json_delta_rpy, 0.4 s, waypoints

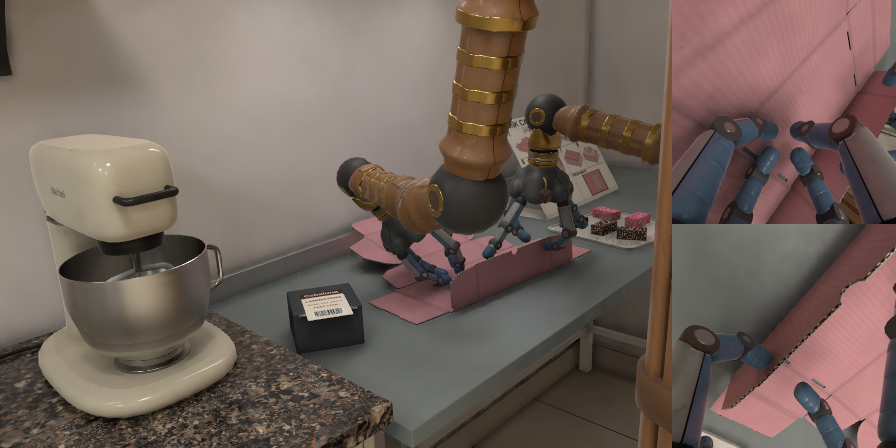R 514 -121 915, 7 2 -100, 98 19 7, 41, tips 0 -31 163, 144 0 159, 0 30 163, -146 0 157. L 547 77 889, -20 -61 -77, 48 -74 46, 25, tips 0 23 179, 23 1 179, 1 -21 178, -24 0 179. Base. Camera -509 680 1351, 91 -31 -27, -34 -94 -8

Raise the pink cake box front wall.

{"right": {"position": {"x": 24.3, "y": 4.9, "z": -11.6}, "rotation": {"roll": 0.0, "pitch": -2.3, "yaw": -0.2}, "grip": 0.19, "thumb": {"thumb_x": 0.0, "thumb_y": 2.9, "thumb_z": -1.7}, "index": {"index_x": 2.6, "index_y": 0.0, "index_z": -2.6}, "middle": {"middle_x": 0.0, "middle_y": -0.1, "middle_z": 0.1}, "ring": {"ring_x": 0.5, "ring_y": 0.1, "ring_z": 0.5}}, "left": {"position": {"x": -3.2, "y": -0.5, "z": -8.7}, "rotation": {"roll": -0.1, "pitch": 0.7, "yaw": -0.2}, "grip": 0.21, "thumb": {"thumb_x": 0.0, "thumb_y": 0.5, "thumb_z": 0.0}, "index": {"index_x": 13.7, "index_y": -8.0, "index_z": 4.7}, "middle": {"middle_x": 10.0, "middle_y": -15.9, "middle_z": 5.0}, "ring": {"ring_x": 0.5, "ring_y": 0.3, "ring_z": 0.1}}, "base": {"forward": 0.1, "left": 0.0, "turn_left": 0.0}}
